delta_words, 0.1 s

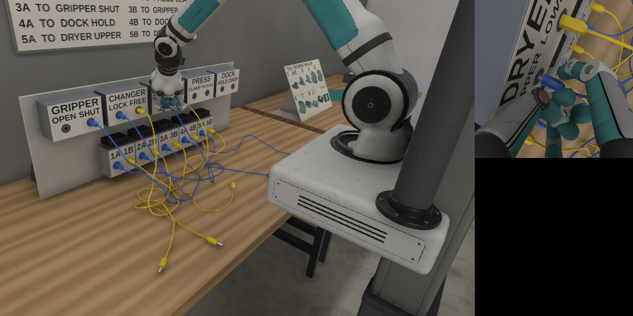R -210 359 1079, -14 87 47, 30 49 -82, 35, tips 0 29 99, 20 -7 146, 16 22 108, -13 17 146, 15 4 119. Base. Camera 593, 4 45 89, 100 -9 0

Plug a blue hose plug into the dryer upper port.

R right 10 down 3 near 7 tipaway 2 ccw 2 tipleft 3 close 1t500499501i500499500m500500500r500500500l501501498
